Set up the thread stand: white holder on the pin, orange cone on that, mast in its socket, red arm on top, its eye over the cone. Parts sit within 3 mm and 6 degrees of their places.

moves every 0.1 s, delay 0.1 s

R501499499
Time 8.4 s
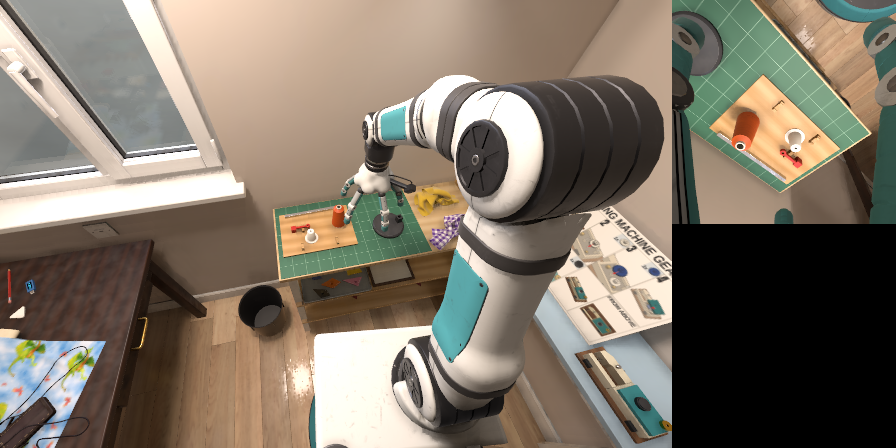C554 R526648376500600500400500494158t500410647i585472647m553573647r447573647l415472647e540533290

Ri502499499l498499499
Ri510497495l490497495
Ri519494489l481494489
Ri518494489l482494489
Ri516495489l484495489
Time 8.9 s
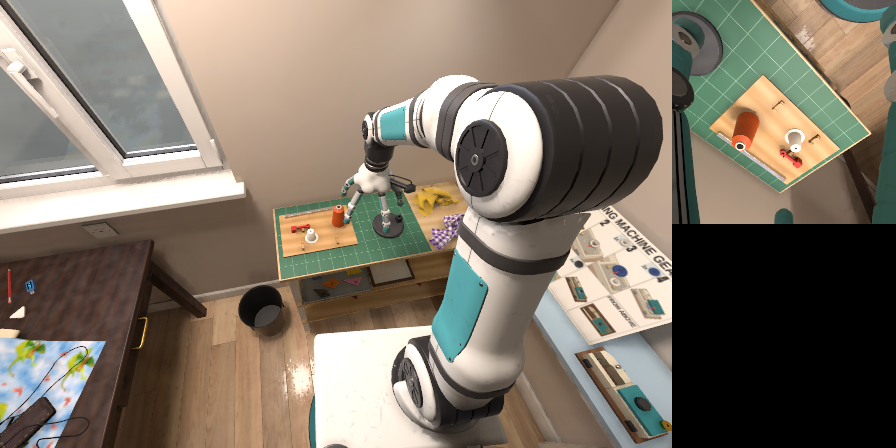C554 R526648376500600500400500494158t500410647i595469642m553573647r447573647l405469642e540533290

Ri512496491l488496491
hold
hold
R500500499
R491507503t500504500m498497500r502497500
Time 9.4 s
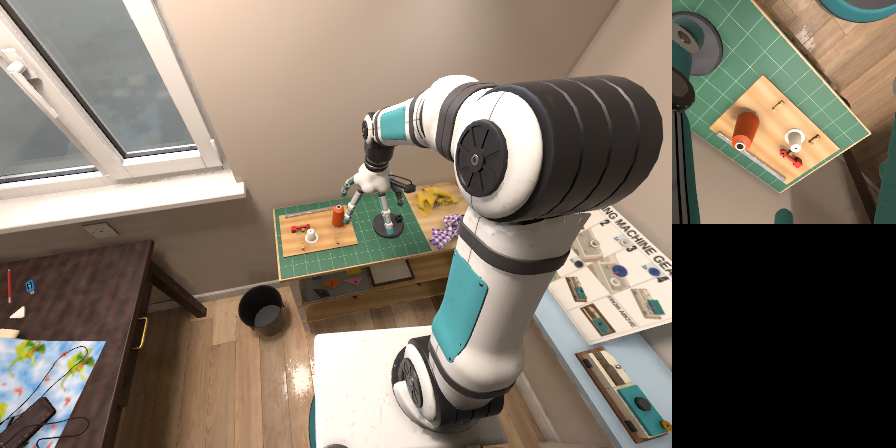C554 R526648376500600500400500494158t500410647i612463630m553573647r447573647l388463630e540533290

R480515509t500507500m496494500r504494500
R469524515500497500500t500510500m494492500r506492500
R459531518500492500500t500510500m494492500r506492500
R455535519500481501500t500509500m494492500r506492500
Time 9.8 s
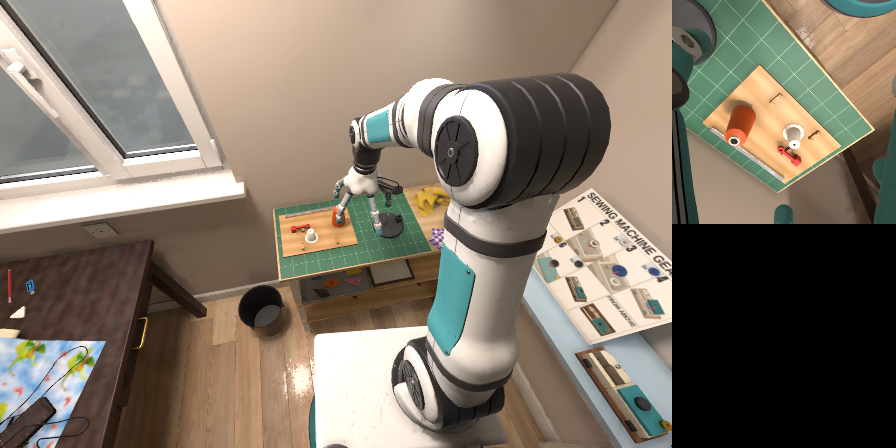C554 R517655381500600500400500492149t500417647i612464630m549566647r451566647l388463630e536536298

R453536519501472501500t500506500m494492500r506492500
R453536518501470501500t500505500m494491500r506491500
R453536518501474501500t500505500m494491500r506491500
R455534519501484501500t500507500m493491500r507491500
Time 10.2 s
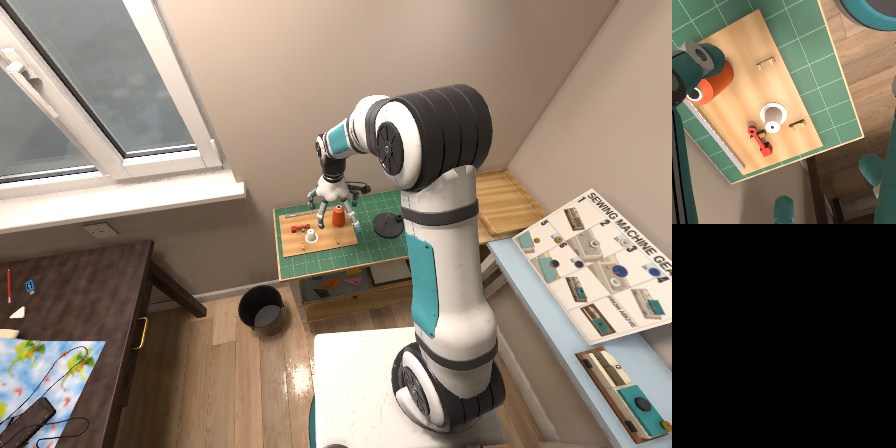C554 R497671389501600499410500457126t500427647i612463630m541556647r459556647l388463630e525547313

R458531519t500508500m493491500r507491500
R469524516501499501500t500508500m493491500r507491500
R480516510t500508500m493491500r507491500
R491507504t500508500m493491500r507491500
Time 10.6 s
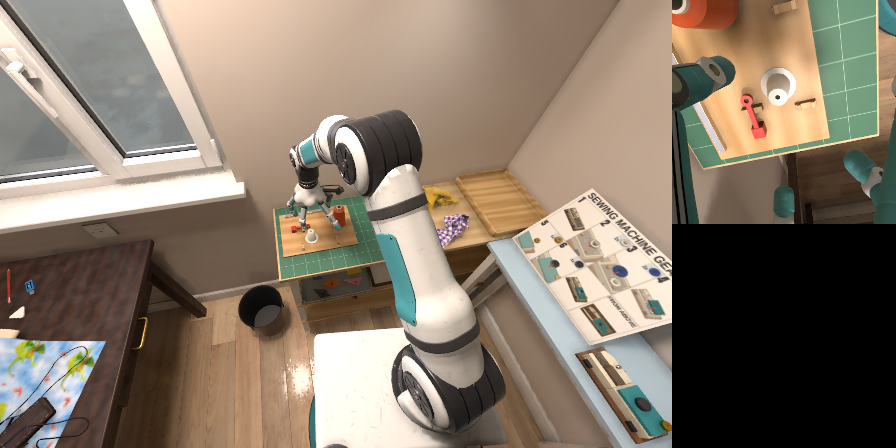C554 R479685397501600499417500445101t500437647i612464630m533545647r467545647l388463630e515561324

Rt500508500m493491500r507491500
Rt500508500m493491500r507491500
Rt500509500m493490500r507490500
R501499500t500510500m497495500r503495500
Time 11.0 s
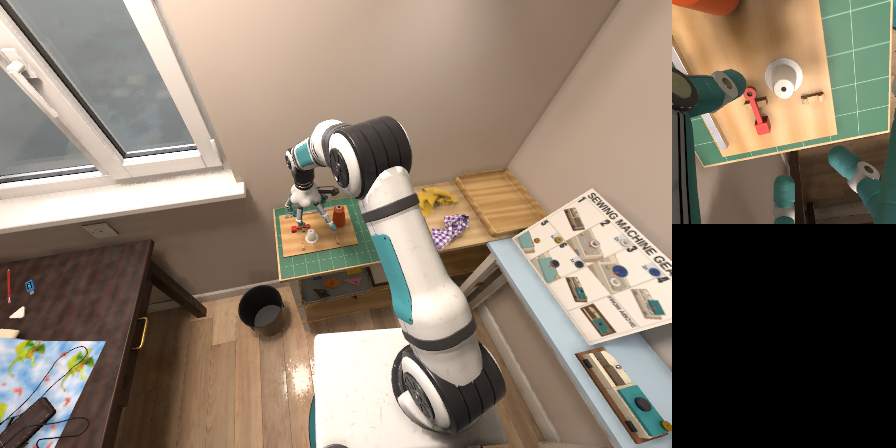C554 R476687399500600500417500445077t500447647i612463630m525535647r475535647l388463630e513563325

Rt500511499m497496499r503496499
Rt500511499
R501504499t500501499i501500499l499500499e500506501
R501512499t500506498i499500500m495493498r505493498l501500500e500515501
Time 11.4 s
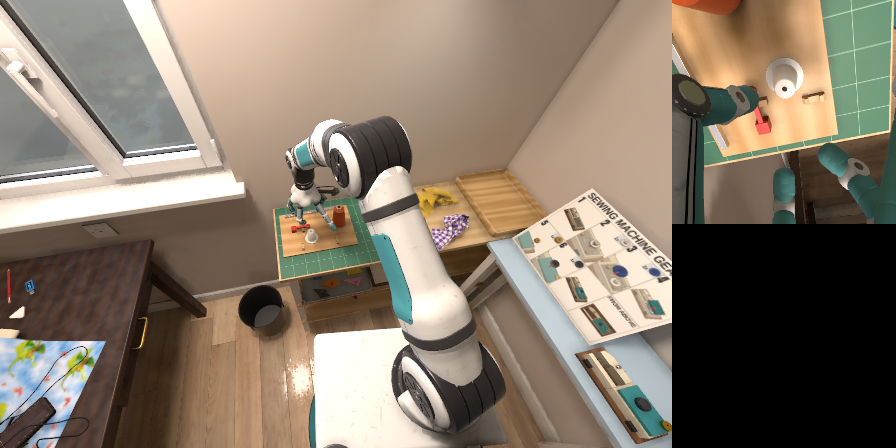C554 R476687399500600500417500445058t500460646i612463630m521529646r479529646l388463630e513563325

R501520499t500501500i501500499m500499500r500499500l499500499e499522501
R501524499t500503501e499524502
R501523499t500502501e499523502
R501520499t500501500m500501500r500501500e499522501
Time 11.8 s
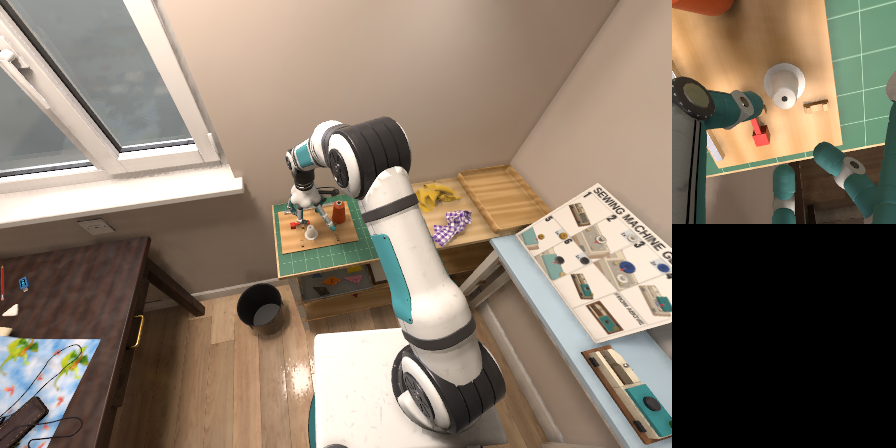C554 R476688399500600500417500445052t500463646i610464632m519526646r481526646l390464632e513564326

R501519499t500508497i501500499m495494498r505494498l499500499e500521501
R501517499t500515494i498501502m491488495r509488495l503501502e500520500
R501512499t500500501i503499497m501502501r499502501l497499497e501518498
Rl496499496
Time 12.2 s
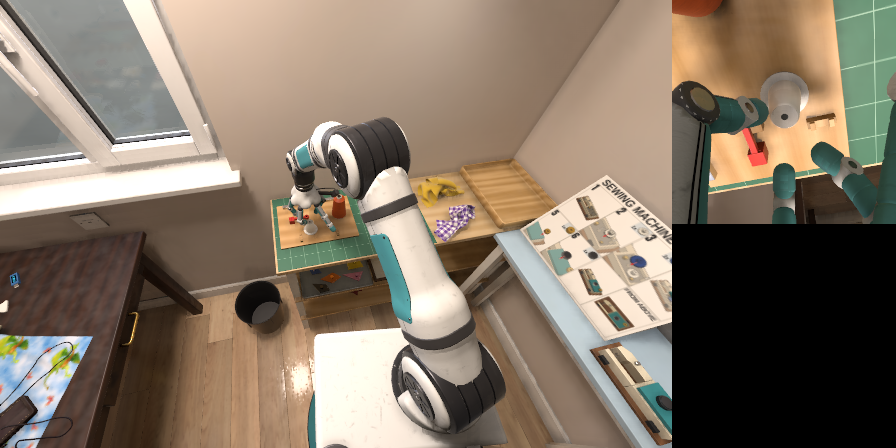C554 R476689399500600500417500445039t500472643i609465633m516522644r484522644l392465633e513564326

Ri504499496l496499496
Ri503499497l496499496
Ri503499497
Rl493497494
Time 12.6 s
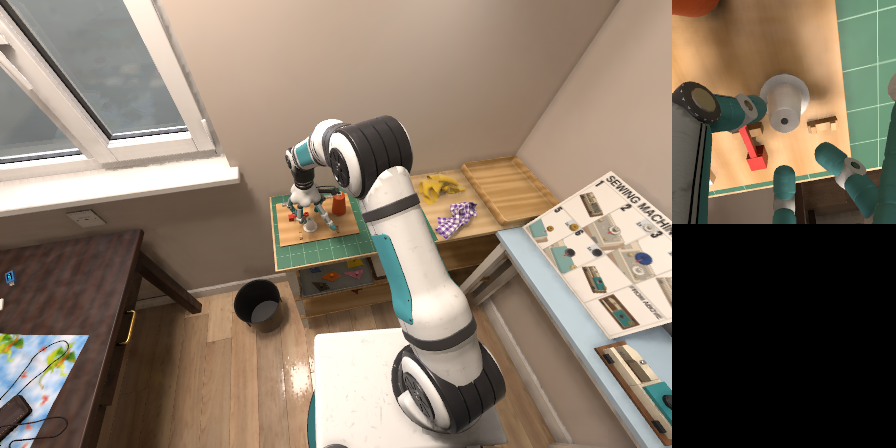C554 R476687399500600500417500445051t500466646i610464632m519527647r481527647l392465634e513563325

R501501499
R502508499l497499496
R503515499l499500499
R502520500
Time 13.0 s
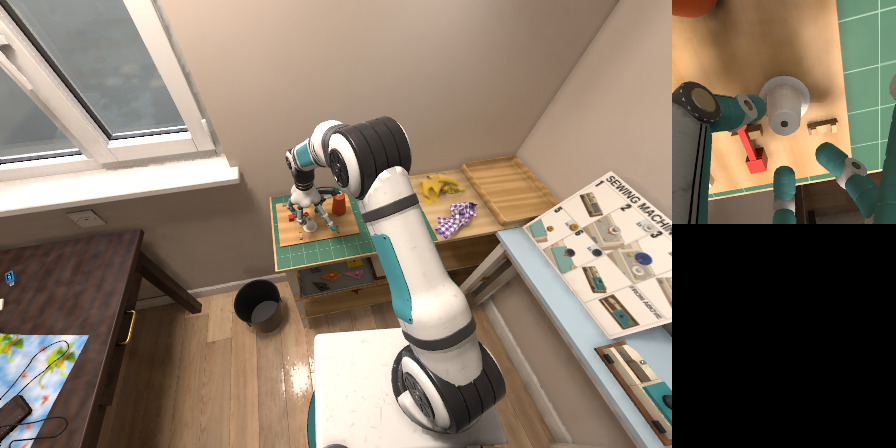C554 R476689399500600500417500445052t500466647i611464631m519527647r480527647l387463629e513564326

R501521499
R501517499
R501512499
R501506499
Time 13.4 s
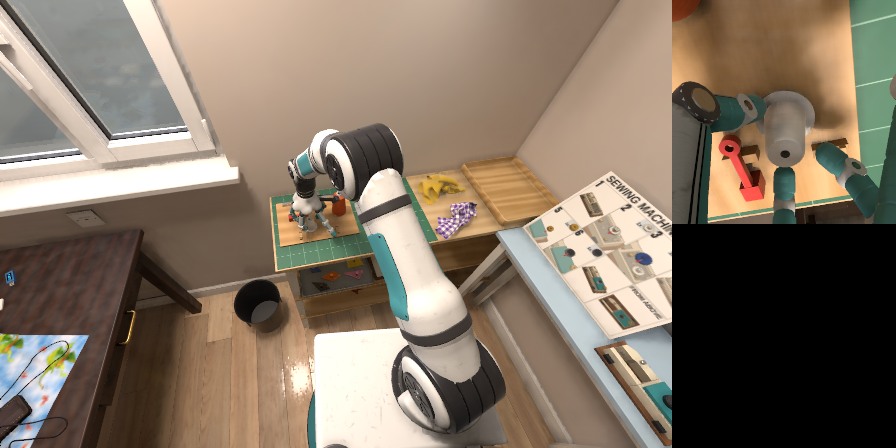C554 R477697399500600500417500445052t500466647i611464631m519527647r480527647l387463629e512569329

hold
hold
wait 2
R502498499
R502498498
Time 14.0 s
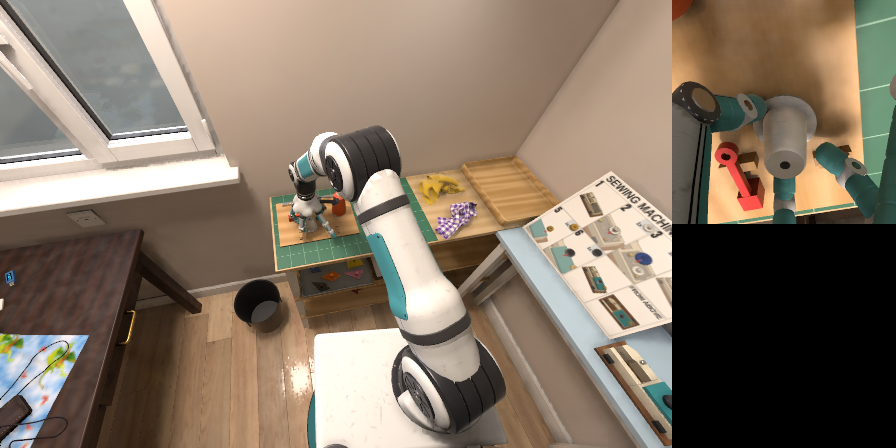C554 R477699399500600500417500445052t500466647i611464631m519527647r480527647l387463629e511570329

hold
hold
Ri502499498m500499500r500499500
Rt500504500m498497500r502497500
Rt500507500m496494500r504494500
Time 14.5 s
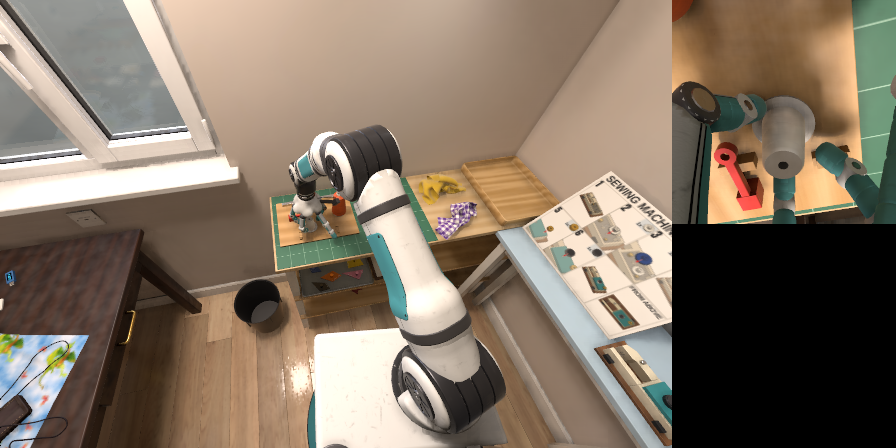C554 R477699399500600500417500445051t500466647i612464630m519527647r480527647l387463629e511569329

R501498500t500510500m494492500r506492500
Rt500511500m493491500r507491500
Rt500511500m494491500r506491500
Rt500506497i499500501m496494497r504494497l502500502
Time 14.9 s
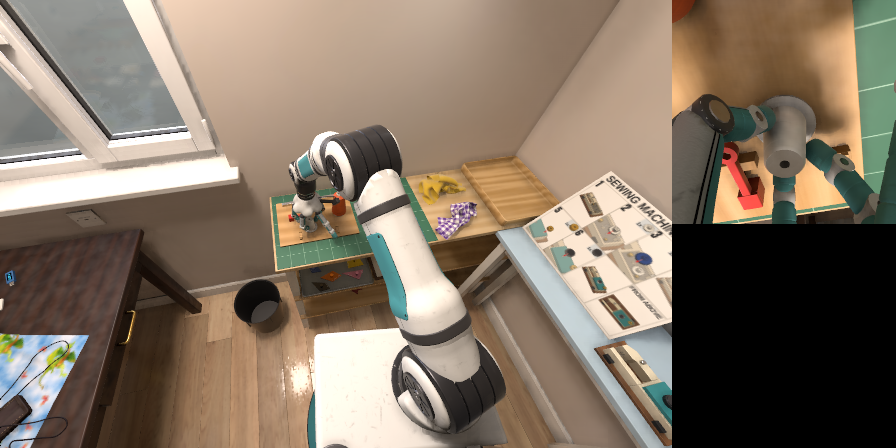C554 R477699399500600500417500445030t500478647i613463629m513519647r487519647l387463629e511569329

Rt500515491i497501503m491488492r509488492l505502505
Rt500524484i494502506m487482486r513482486l506502505
R501499499t500524484i492502507r513483487l506502505
Rt500524484i493502506m487482487r514482487l506502505
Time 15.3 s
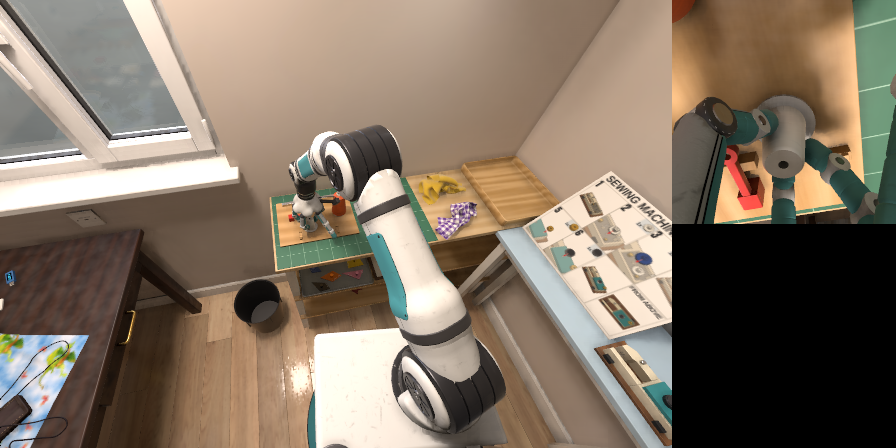C554 R477699399500600500417500445025t500480646i609465633m512517646r488516646l392465634e511569329

Ri494502505l506502505
Ri495502504m488481487l506502505
R501496499l506502504
R503486498r514482486l503501502
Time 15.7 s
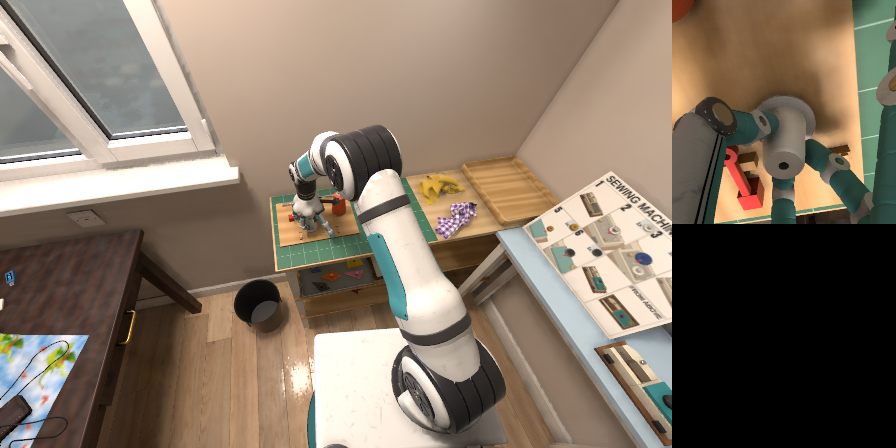C554 R477699399500600500417500445025t500480645i602467638m511517646r487516646l398467638e511569329

R508473498
R523461499l503501502
R539456499500501500500
R549459501500506500500
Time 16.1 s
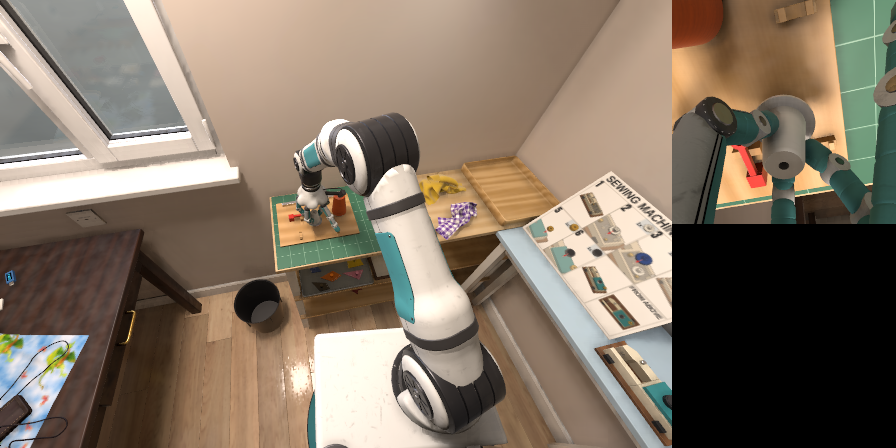C554 R484686398500600500417500445025t500480645i600467640m511517646r488516646l402468641e516562325

R554465503499512500500
R558472508499519500500
R560478512499525499500
R561485516500530499500
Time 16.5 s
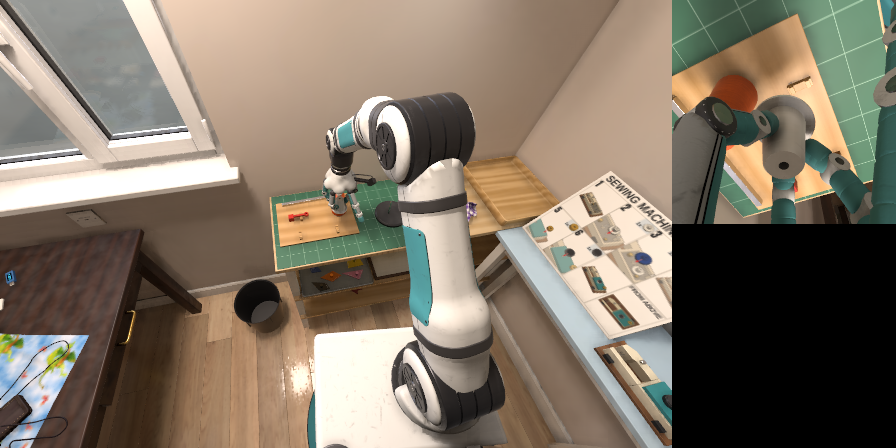C554 R508672401499600500406499465025t500480645i600467640m511517646r488516646l404469642e528552320

R562490519500534500500
R562496520500535500500
R560502520500532499500
R556508517500525499500i499500500r515483486
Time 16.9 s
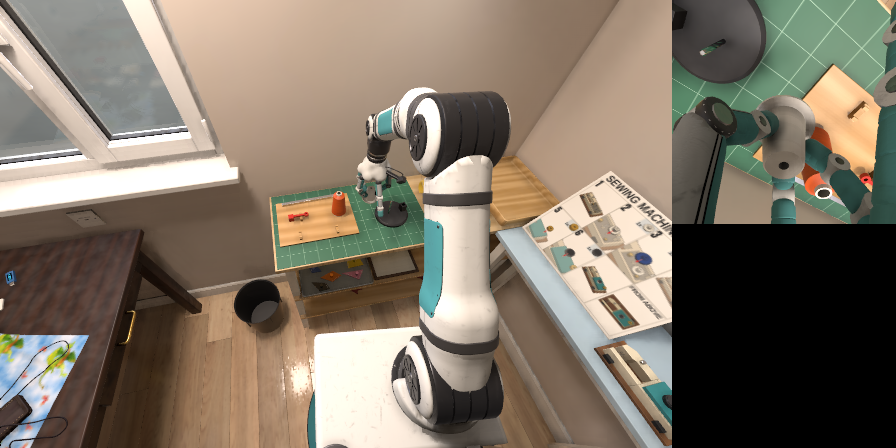C554 R535669409499600500401499516025t500480645i600467640m511517646r488516646l404469642e539552322

R549513513500517500500
R533515507500508500500
R516514503501502499500t500523485i496501502
R505508501i494502503
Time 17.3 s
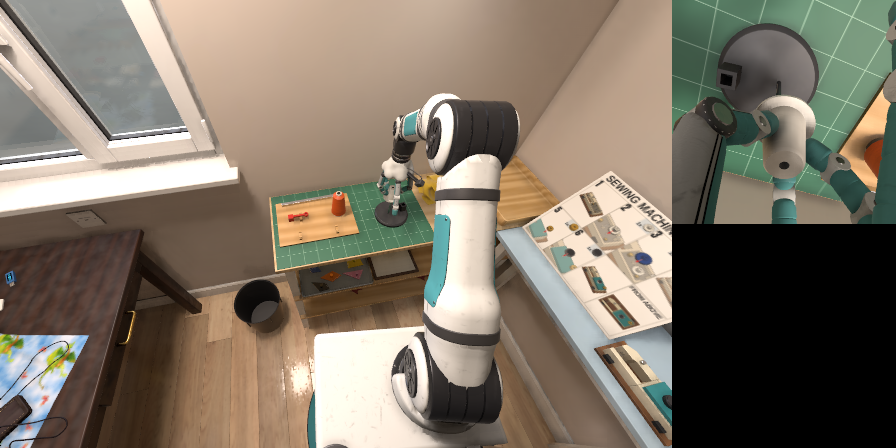C554 R552675414499600499407499537025t500480645i599468640m512517646r488517646l404469642e547558327

R501502499
Ri495502503
Ri495502502
hold
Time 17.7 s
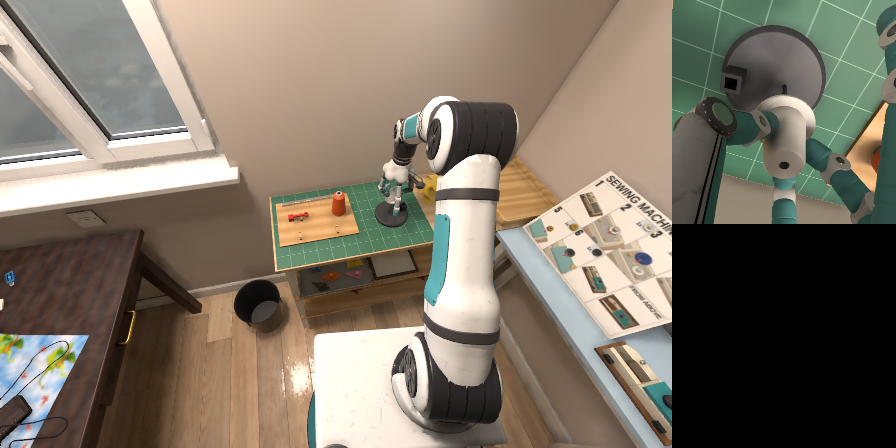C554 R553676414500600500407500536025t500480645i592470644m512517646r488517646l404469642e548559328

hold
R501504498
R501508498499500501500
R501510498
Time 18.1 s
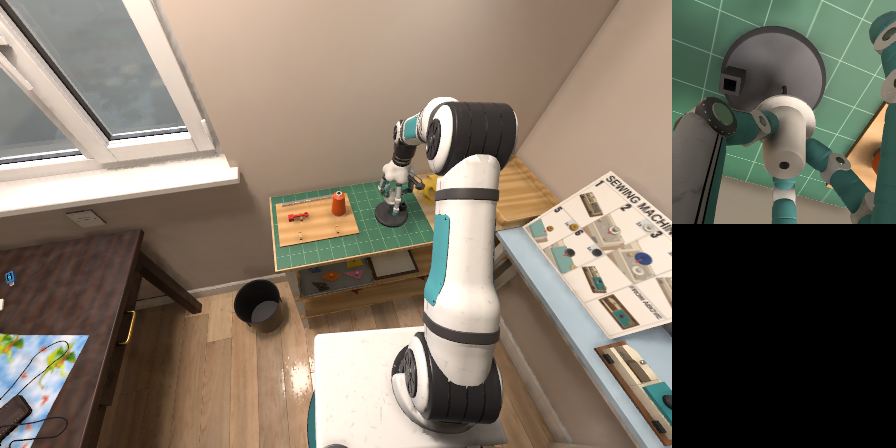C554 R553678414500600500407500536025t500480645i589471645m512517646r488517646l404469642e548559329

R501511499
R501518499
R501525499
R500528500
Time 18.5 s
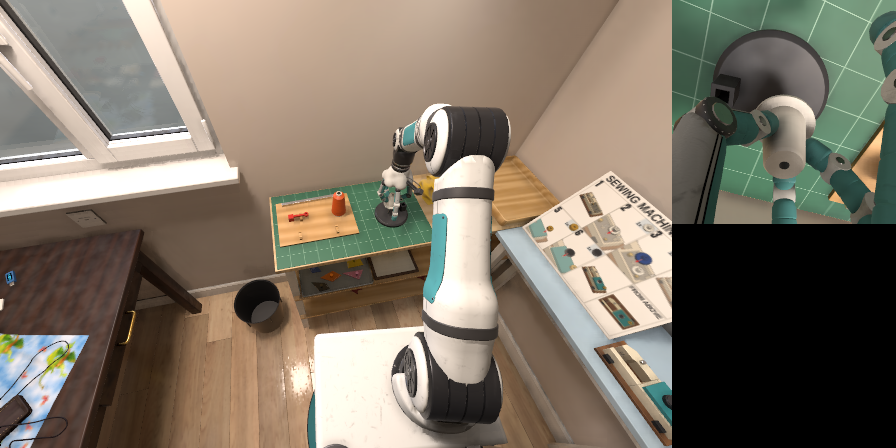C554 R553685414499600499407500536025t500480645i589471645m512517646r488517646l404469642e549562331

R500528500
R500522499501500500500
R500514499
R500507499
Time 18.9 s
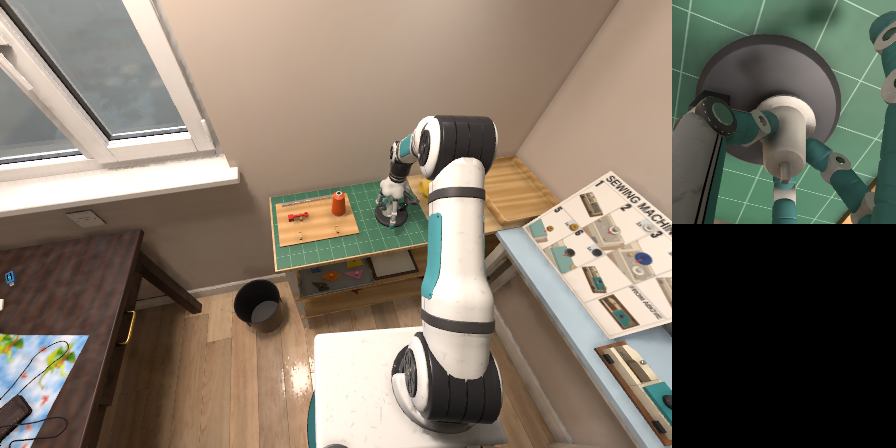C554 R553696414499600499407500536025t500480645i589471645m512516646r489517646l404469642e549568335

hold
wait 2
Rt500512493m493490494r507491494
R500499499500499500500t500501500m500499500r500499500
Rt500499500m500501500r500501500
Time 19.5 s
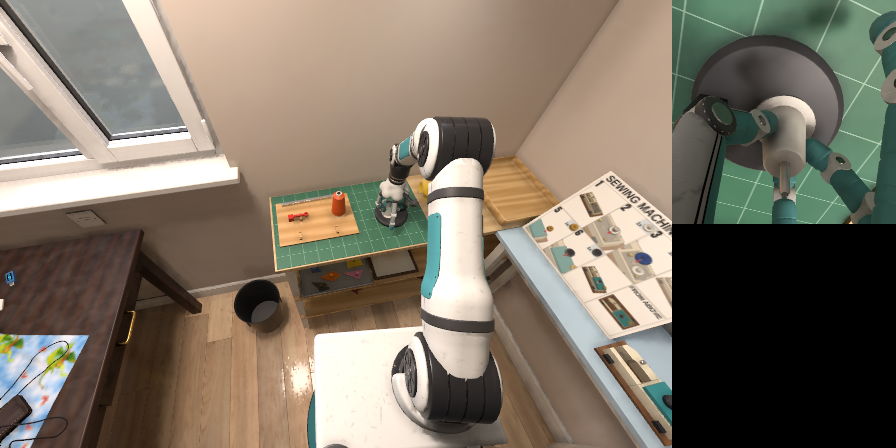C554 R553698414499600500407499536026t500479645i589471645m512517646r488517646l404469642e549569336

Rm500501500r500501500
Rt500500499m500501499
Rt500500499i502499499m501501499r499501499l499500499
Rt500499500i503499499m502502500r499502500l498499499
R501491499t500497500m502503500r498503500
R501478499500501500500t500492500i510497495m504506500r496506500l493498495
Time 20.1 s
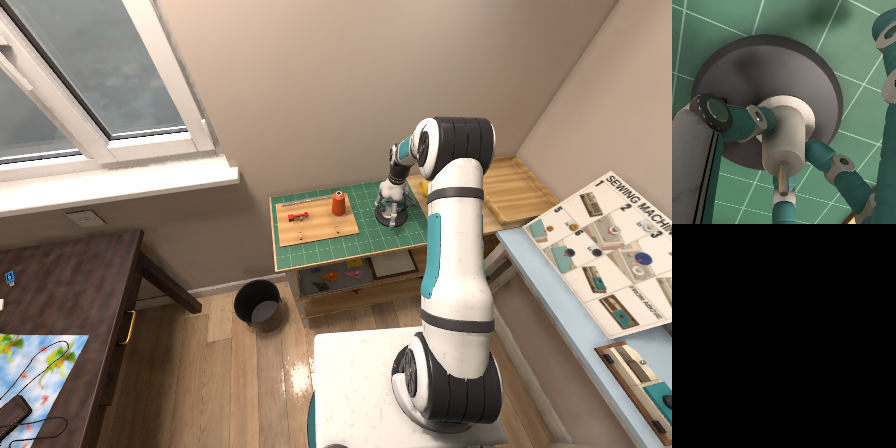C554 R553697414499600499407500536032t500476646i591470644m514519646r487519646l402468641e549569336

R495464498t500489500i515495491m506508500r494508500l491497493
R486454496t500488501i515495490m507509501r493509501
R471454495t500489501i511496491m507509501r493509501l492497494
R456463496t500494501i508498494
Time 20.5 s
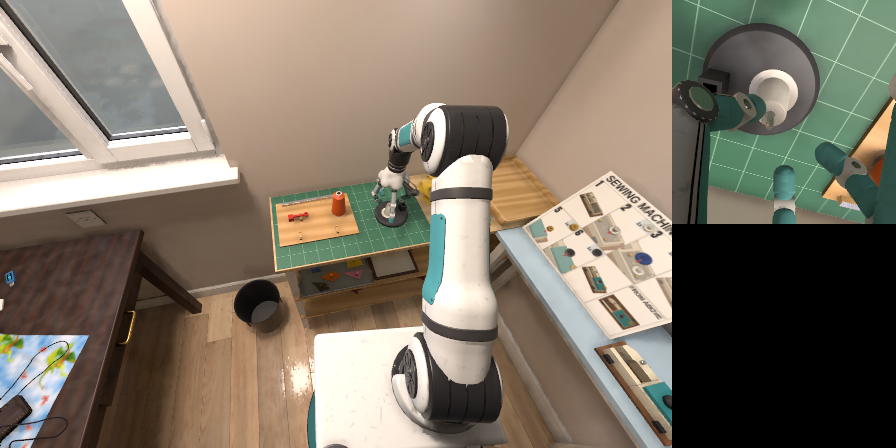C554 R549681413499600500407500536054t500464646i606466635m521528646r480528646l396466637e547561330

R444475500t500497500i505498495r497504500
R439486503i503499497m501502500l495498495
R439495505l495499495
R443499506i501500499l496499496
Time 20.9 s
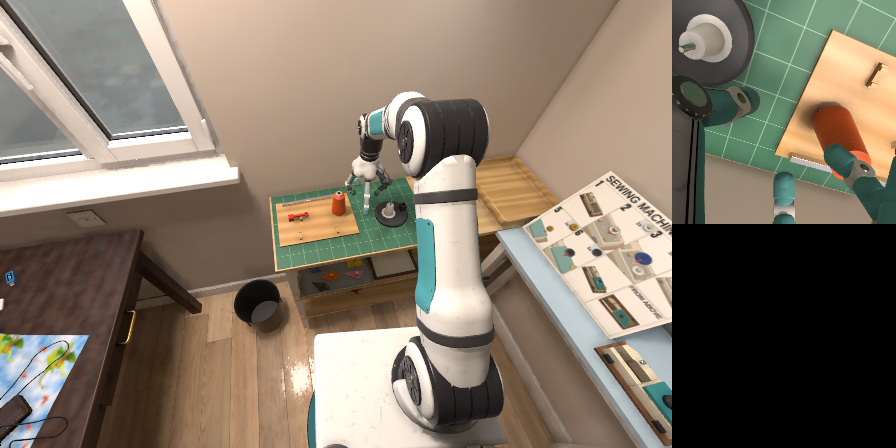C554 R524672414500600500407500536065t500459647i612464630m524533647r476533647l390464632e537557327

R454500505
R467500503
R482499502
hold
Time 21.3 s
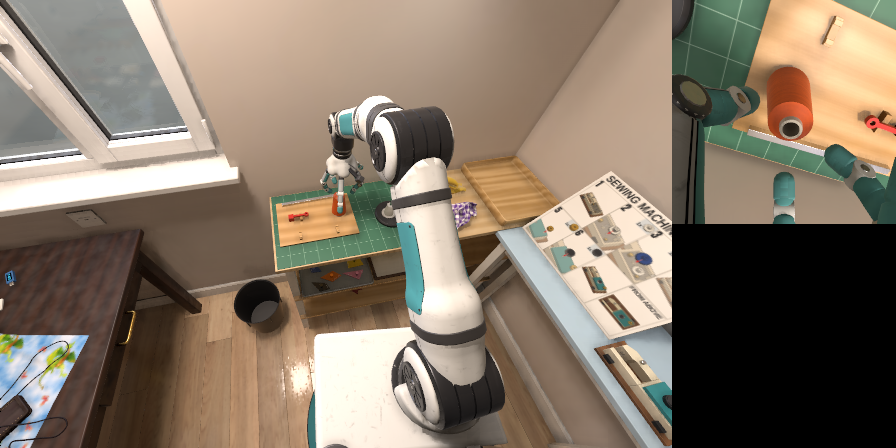C554 R505672417500600499407500536066t500459646i612464629m524533647r476533647l388464629e528561329

R500499500
hold
hold
R501504498501500500500
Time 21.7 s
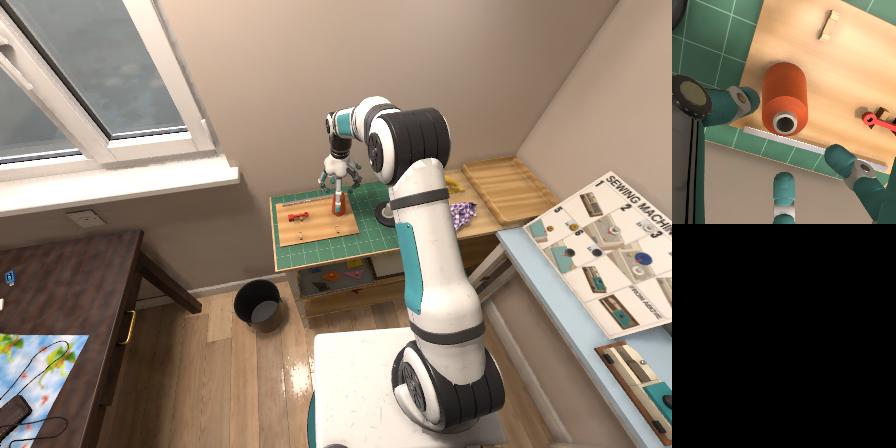C554 R504672417500600499407500536066t500459646i612464629m524533647r476533647l388464629e527562329

R501512498
R501519499
R501523499
R501521499
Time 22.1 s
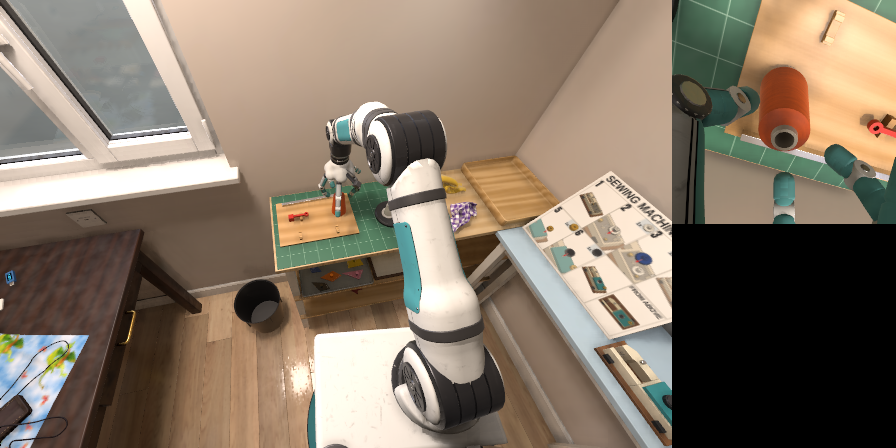C554 R504679417500600500407500536066t500459646i612464629m524533647r476533647l388464629e527564331

R501516499
R500509499
hold
hold
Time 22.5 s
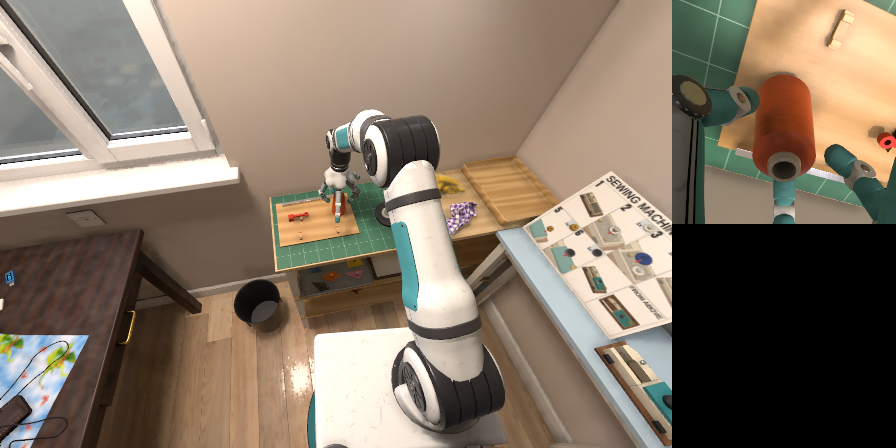C554 R504685417500600500407500536066t500459646i612464629m524533647r476533647l388464629e526567333

Rm499499500
R502499499500501500500t500504500m497497500r502497500
Rt500507500m495494500r504494500
R501499499t500510500m494492500r506492500
Rt500510500m494491500r507491500
